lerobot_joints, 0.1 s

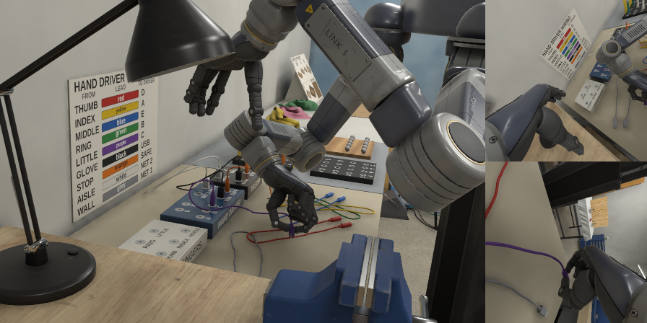R joints 20 34 -62 90 80 -95 -124, 329 60 81, 13 56 -82, -98 22 0, 1, tips 18 35 106, 19 57 108, 7 44 66, -10 40 59, -21 40 53. L joints 47 78 -49 99 86 -93 -9, 480 168 338, 5 2 -100, -59 81 -2, 96, tips 15 12 123, 21 -106 124, 4 -106 125, -13 -107 122, -28 -104 102. Torso joints 598. Base. Camera 588 975 500, -16 -95 -28, -99 14 6
{"right_j1.pos": 20.2, "right_j2.pos": 33.9, "right_j3.pos": -61.9, "right_j4.pos": 90.1, "right_j5.pos": 79.8, "right_j6.pos": -95.3, "right_j7.pos": -124.1, "right_grip.pos": 1, "right_thumb_x.pos": 17.7, "right_thumb_y.pos": 34.8, "right_thumb_z.pos": 105.9, "right_index_x.pos": 18.9, "right_index_y.pos": 57.4, "right_index_z.pos": 107.6, "right_middle_x.pos": 6.6, "right_middle_y.pos": 43.6, "right_middle_z.pos": 66.1, "right_ring_x.pos": -9.6, "right_ring_y.pos": 40.1, "right_ring_z.pos": 58.9, "right_little_x.pos": -21.2, "right_little_y.pos": 40.1, "right_little_z.pos": 53.2, "left_j1.pos": 47.5, "left_j2.pos": 78.1, "left_j3.pos": -49.4, "left_j4.pos": 99.1, "left_j5.pos": 85.7, "left_j6.pos": -93.4, "left_j7.pos": -9.2, "left_grip.pos": 100, "left_thumb_x.pos": 15.1, "left_thumb_y.pos": 12.0, "left_thumb_z.pos": 123.1, "left_index_x.pos": 21.1, "left_index_y.pos": -105.7, "left_index_z.pos": 124.2, "left_middle_x.pos": 4.0, "left_middle_y.pos": -106.2, "left_middle_z.pos": 125.3, "left_ring_x.pos": -12.5, "left_ring_y.pos": -106.9, "left_ring_z.pos": 121.5, "left_little_x.pos": -28.1, "left_little_y.pos": -104.4, "left_little_z.pos": 102.2, "t1.pos": 598.4, "forward.pos": 0.0, "left.pos": 0.0, "turn_left.pos": 0.0}

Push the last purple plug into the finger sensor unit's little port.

{"right_j1.pos": 20.1, "right_j2.pos": 34.7, "right_j3.pos": -60.0, "right_j4.pos": 95.2, "right_j5.pos": 75.7, "right_j6.pos": -93.5, "right_j7.pos": -106.4, "right_grip.pos": 0, "right_thumb_x.pos": 18.0, "right_thumb_y.pos": 38.7, "right_thumb_z.pos": 104.3, "right_index_x.pos": 18.9, "right_index_y.pos": 52.5, "right_index_z.pos": 104.7, "right_middle_x.pos": 6.5, "right_middle_y.pos": 43.6, "right_middle_z.pos": 64.1, "right_ring_x.pos": -9.6, "right_ring_y.pos": 41.1, "right_ring_z.pos": 56.7, "right_little_x.pos": -20.8, "right_little_y.pos": 40.2, "right_little_z.pos": 52.6, "left_j1.pos": 47.4, "left_j2.pos": 78.1, "left_j3.pos": -49.4, "left_j4.pos": 99.0, "left_j5.pos": 85.7, "left_j6.pos": -93.4, "left_j7.pos": -9.3, "left_grip.pos": 100, "left_thumb_x.pos": 15.1, "left_thumb_y.pos": 12.0, "left_thumb_z.pos": 123.1, "left_index_x.pos": 21.1, "left_index_y.pos": -105.7, "left_index_z.pos": 124.2, "left_middle_x.pos": 4.0, "left_middle_y.pos": -106.2, "left_middle_z.pos": 125.3, "left_ring_x.pos": -12.5, "left_ring_y.pos": -106.9, "left_ring_z.pos": 121.5, "left_little_x.pos": -28.1, "left_little_y.pos": -104.4, "left_little_z.pos": 102.2, "t1.pos": 598.5, "forward.pos": 0.0, "left.pos": 0.0, "turn_left.pos": 0.0}
